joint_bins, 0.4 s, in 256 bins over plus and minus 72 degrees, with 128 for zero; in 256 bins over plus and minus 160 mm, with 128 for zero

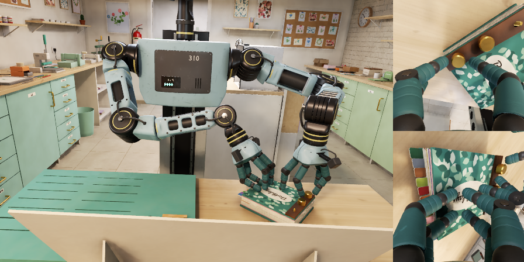R joints 44 -10 -76 87 21 -71 33, 395 248 53, 39 51 -77, 47 61 64, 5, tips 19 -9 128, 19 13 130, -19 13 130, -19 -8 129. L joints 35 73 -40 111 -104 92 -44, 418 356 62, 0 -1 -100, 25 -97 1, 27, tips 18 22 131, 19 -21 131, -19 -56 131, -19 56 131. Torso joints 684. Base. Camera 1062 39 441, -94 2 -33, 0 100 4

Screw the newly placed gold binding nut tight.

128 128 128 128 128 128 128 25 128 128 128 128 128 128 128 129 128 128 128 128 128 121 131 125 124 132 206 62 128 128 128 128 128 128 128 128 128 128 128 128 128 128 128 128
